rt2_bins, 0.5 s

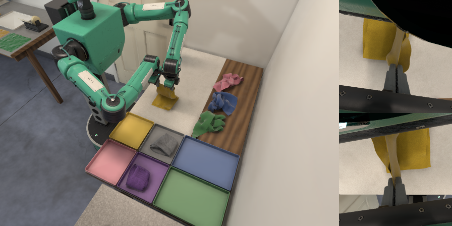R 440 26 123, 3 21 -98, 2 -98 -21, 2. L 537 24 133, -6 21 -98, 0 98 21, 2. Base. Camera 896 -781 1013, -26 56 -79, 91 42 0

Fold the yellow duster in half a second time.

0 127 162 134 107 127 128 251 127 166 134 107 127 129 255 128 128 128
